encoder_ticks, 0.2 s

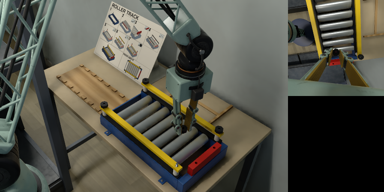R joints 22 21 122 1 37 -97, 587 -220 189, 1 1 -100, 96 -27 1, 29. Torso joints 55. Camera -42 -694 990, 52 55 -65, 73 -68 0
2299,2287,3432,2064,2468,941,29,55

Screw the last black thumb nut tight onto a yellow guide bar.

2345,2270,3464,2050,2460,723,21,55
